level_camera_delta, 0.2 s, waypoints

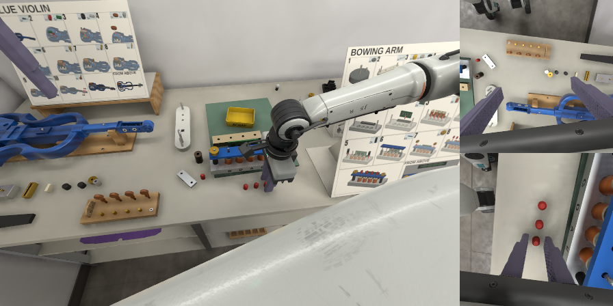R 114 491 254, 0 100 0, -14 0 99, 30. L -357 163 227, 0 100 0, -93 0 -37, 128. Base. Head -22 53. Camera 509, 0 80 60, 100 0 0

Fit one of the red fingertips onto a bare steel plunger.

R501503500500500500500 L500500500 B500500500
